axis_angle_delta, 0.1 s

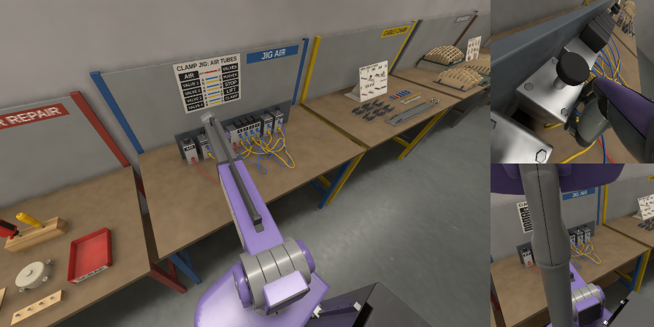R 764 -338 94, 7 20 -98, -19 -96 -21, 0, tips 17 38 104, 19 59 105, 7 33 70, -8 29 64, -17 31 56. Base. Camera 14 118 838, 52 -45 -73, -66 -75 0

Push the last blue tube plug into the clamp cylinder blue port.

position: -0.4 0.0 -0.1; rotation: 0.06 -0.04 1.00 0.3; gripper: 0.0; thumb: 0.3 1.5 -1.6; index: 0.3 -1.5 -0.9; middle: 0.0 0.0 0.1; ring: 0.0 0.0 -0.1; little: 0.1 0.0 0.1
base: 0.0 0.0 0.0
